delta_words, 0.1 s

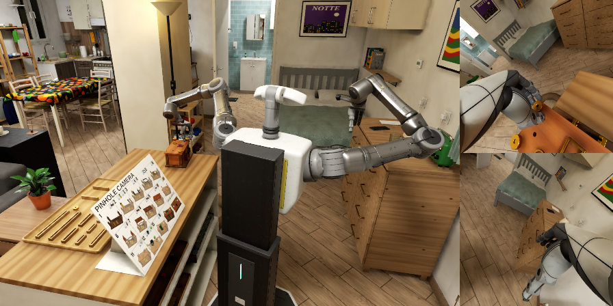R 609 481 1350, 0 100 0, 49 0 87, 104, tips 9 -10 133, 25 112 135, 7 113 135, -11 113 131. L -271 691 1695, 1 100 0, -56 1 -83, 26, tips 15 -30 134, 26 -72 136, 6 -72 136, -11 -47 60. Base. Camera 808, 0 42 91, 100 0 0

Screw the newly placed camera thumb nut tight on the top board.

R right 1 tipaway 0 L right 2 up 1 ccw 26 tipleft 1 open 2t500500500i500500500m500500500r500502504 B500500500
